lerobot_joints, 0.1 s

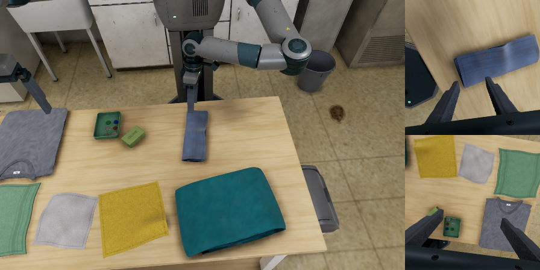R joints 118 45 -106 60 -75 104 -167, 687 -480 365, 0 0 -100, 0 -100 0, 128. L joints 80 16 -92 127 -113 92 5, 454 -21 72, 20 -7 -98, 95 -24 21, 58. Torso joints 727. Camera 1202 -15 917, -58 2 -82, 7 100 -2
{"right_j1.pos": 118.4, "right_j2.pos": 45.4, "right_j3.pos": -106.0, "right_j4.pos": 59.9, "right_j5.pos": -75.3, "right_j6.pos": 103.8, "right_j7.pos": -166.5, "right_grip.pos": 100, "left_j1.pos": 80.0, "left_j2.pos": 16.0, "left_j3.pos": -91.5, "left_j4.pos": 126.6, "left_j5.pos": -112.9, "left_j6.pos": 92.3, "left_j7.pos": 5.3, "left_grip.pos": 45, "t1.pos": 727.5}

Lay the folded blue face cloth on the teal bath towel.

{"right_j1.pos": 118.4, "right_j2.pos": 45.4, "right_j3.pos": -106.0, "right_j4.pos": 59.9, "right_j5.pos": -75.3, "right_j6.pos": 103.8, "right_j7.pos": -166.4, "right_grip.pos": 100, "left_j1.pos": 79.9, "left_j2.pos": 13.6, "left_j3.pos": -91.4, "left_j4.pos": 125.6, "left_j5.pos": -110.7, "left_j6.pos": 95.3, "left_j7.pos": 13.4, "left_grip.pos": 45, "t1.pos": 727.2}
